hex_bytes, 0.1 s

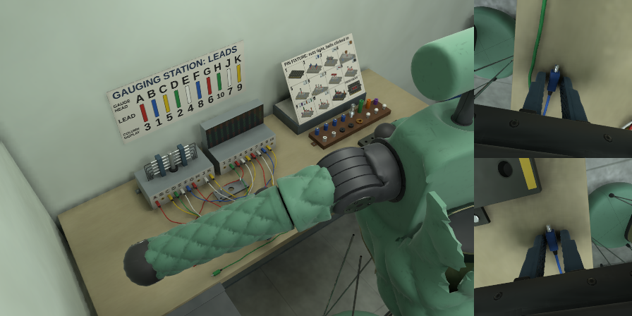R 522 1318 1175, 0 100 0, 55 0 -84, 22. L 40 1317 870, 0 100 0, -53 0 85, 22. Base. Camera 1332, -4 72 70, 100 5 0

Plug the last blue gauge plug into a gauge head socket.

8057FB804800800800FFF7FF7FC806800800800FFF800800800
